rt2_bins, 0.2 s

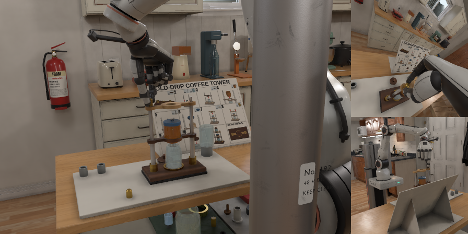R 698 70 278, 5 -6 -100, 76 -64 8, 6, tips 21 47 176, 22 84 179, 9 64 89, -14 59 80, -31 60 72. Camera -254 313 466, 92 -31 -25, -33 -94 -4

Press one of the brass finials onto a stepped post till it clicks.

0 126 129 140 128 128 128 233 128 124 128 128 133 127 128 128 129 128 128 130 127 128 129
